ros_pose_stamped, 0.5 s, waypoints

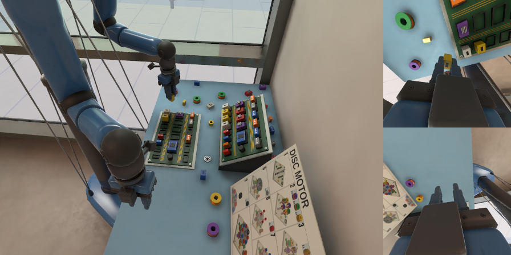R 323 -419 189, 0 0 -100, -100 1 0, 30. L 249 159 91, 1 1 -100, -44 -90 -1, 19. Base. Camera 513 -674 761, -14 69 -72, 98 19 0
right_pose: {position: {x: 0.3228, y: -0.4186, z: 0.1891}, orientation: {x: 0.705, y: -0.709, z: 0.001, w: 0.001}}
right_gripper: {position: 0.0300}
left_pose: {position: {x: 0.2493, y: 0.1591, z: 0.0912}, orientation: {x: -0.974, y: 0.226, z: -0.004, w: 0.004}}
left_gripper: {position: 0.0190}
base: {forward: 0.0000, left: 0.0000, turn_left: 0.000}

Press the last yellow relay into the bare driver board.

right_pose: {position: {x: 0.3231, y: -0.4186, z: 0.1890}, orientation: {x: 0.705, y: -0.709, z: 0.000, w: 0.002}}
left_pose: {position: {x: 0.2490, y: 0.0545, z: 0.0919}, orientation: {x: -1.000, y: 0.021, z: -0.002, w: 0.000}}
left_gripper: {position: 0.0000}
base: {forward: 0.0000, left: 0.0000, turn_left: -0.001}
